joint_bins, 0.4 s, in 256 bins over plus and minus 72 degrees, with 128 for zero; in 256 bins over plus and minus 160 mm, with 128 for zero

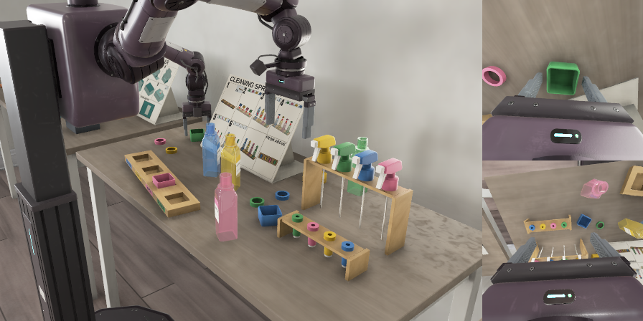R joints 20 127 -19 120 -75 32 112, 324 -455 325, 0 0 -100, 0 100 0, 110. L joints 87 34 -122 60 -58 14 2, 577 322 32, 0 0 -100, 88 -48 0, 80. Torso joints 780. Base. Camera -390 -1188 679, 57 72 -40, 78 -62 0

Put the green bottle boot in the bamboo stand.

128 128 128 128 128 128 128 255 128 128 128 128 128 128 128 125 128 128 128 128
